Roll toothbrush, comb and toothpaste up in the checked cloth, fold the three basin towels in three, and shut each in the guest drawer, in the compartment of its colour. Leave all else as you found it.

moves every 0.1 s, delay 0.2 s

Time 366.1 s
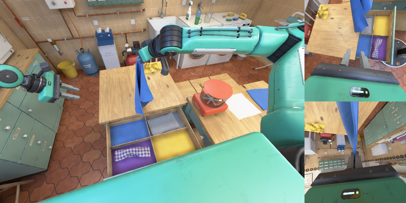C551 R485579378443561554431500428003e609545340 L415604343549579536527526407031e346539242

hold
hold
hold
hold
hold
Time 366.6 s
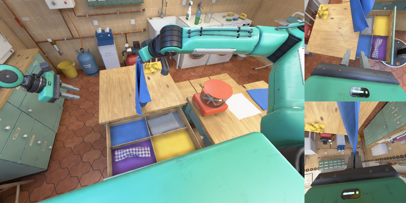C551 R485579378443561554431500428003e609545340 L415604343549579536527526407031e346539242

hold
hold
hold
hold
hold
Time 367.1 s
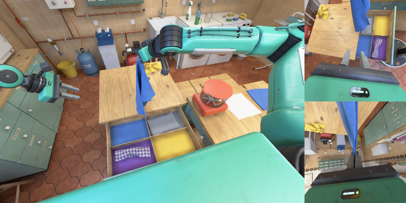C551 R485579378443561554431500428003e609545340 L415604343549579536527526407031e346539242

hold
hold
hold
hold
hold
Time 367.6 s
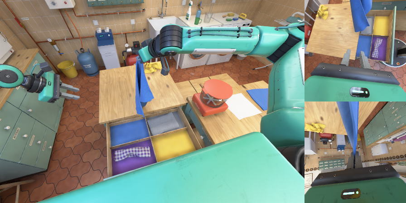C551 R485579378443561554431500428003e609545340 L415604343549579536527526407031e346539242

hold
hold
hold
hold
hold
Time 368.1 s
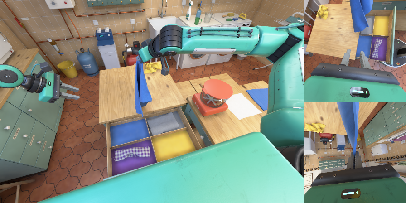C551 R485579378443561554431500428003e609545340 L415604343549579536527526407031e346539242

hold
hold
hold
hold
hold
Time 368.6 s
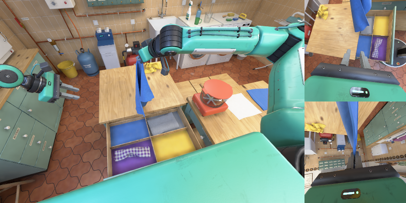C551 R485579378443561554431500428003e609545340 L415604343549579536527526407031e346539242

hold
hold
hold
hold
hold
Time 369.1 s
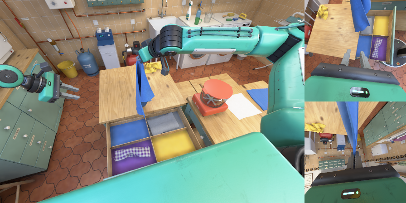C551 R485579378443561554431500428003e609545340 L415604343549579536527526407031e346539242

hold
hold
hold
hold
hold
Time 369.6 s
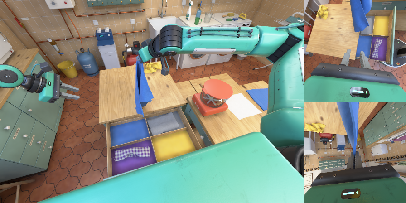C551 R485579378443561554431500428003e609545340 L415604343549579536527526407031e346539242

hold
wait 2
R500499501500502500500 L503500500500498499510
R499499503500504500500 L505501501501495497500
R497499505500507500500 L507503501502492496500
R495498506500509500500 L509505502503490495500
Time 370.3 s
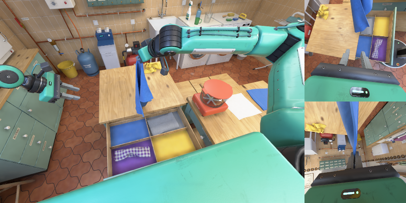C551 R485579378444561555429500429003e609545341 L416604344550578538529526408041e346539242

R495497507501509500500 L510505503503488494500
R495498508501510500500 L510506503503488494500e499507502
R496498507500510500500 L510505503503489494500e500507504
R495498506500510499500 L510505503503489494500e500508505
R495497507501510499500 L510505503503488494500e499509504
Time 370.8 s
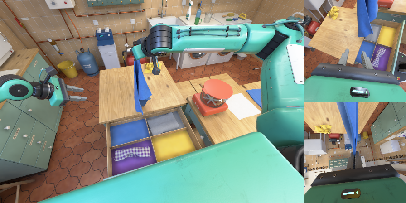C551 R482578382454561564419500442003e602544344 L420607346548571551549526417041e345540242

R495498507501510500500 L510506502503488494500e500511506
R496498507500511500500 L510505502503489494500
R496498507500511500500 L511505502503489494500
R496498507500510500500 L510505503504488494500
R496498506500510500500 L509505503504488494500
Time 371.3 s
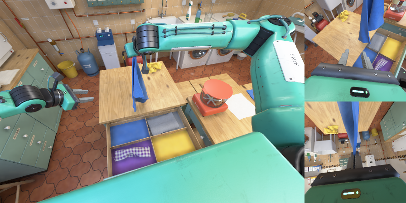C551 R479578387467562571409500458003e591542348 L425611348544563564568523431041e345546244

R496497506500510500500 L510505503503489494500
R496498507501510500500 L513504503503489495500
R496498507501510500500 L516503504503489495500
R496498507500510500500 L518502504503490495500
R497498507500511500500 L519502504503491495500
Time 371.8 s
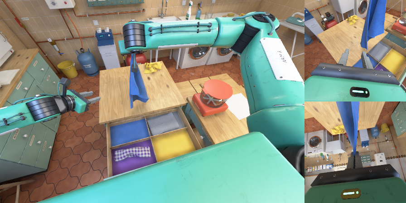C551 R476577391481561577403500475003e581541350 L431614350535555576583519448041e345561246

R496497507500511500500 L518503504503490495500
R496497506501510500500e479496501 L518503504503490495500e512521521
R496497506501510501500 L519502504503491495500e512521521
R496498506500510501500 L519501504503491495500e514522521
R496498506500510500500 L519502504503490495500
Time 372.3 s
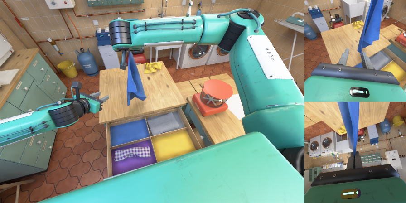C551 R473576395496561579400501494003e570539352 L440616353525548584593513465041e349574254

R496498506500510500500 L519503504503490495500
R496498506500510500500 L518504503502490495500
R496498506500510500500 L517503504503490495500
R496497506501510500500 L517503504503491496500
R497497504501508500500 L515502502502493497500
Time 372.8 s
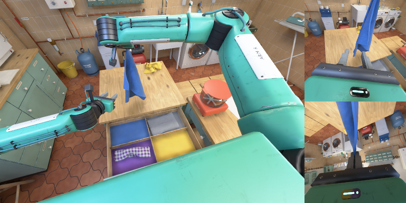C551 R470576399510562578401500513003e559539352 L449617355513542590598504483041e358587265

R499498502500506500500 L511501501501495497500e513509512
R500499500 L506500500501497498500
hold
hold
hold
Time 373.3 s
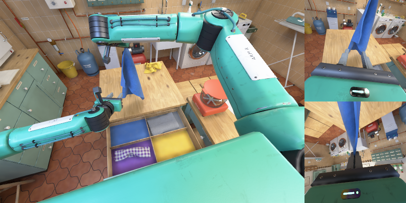C551 R469576401518562577403500523003e552539351 L454619357506539592600499493041e365595272

hold
hold
hold
hold
hold
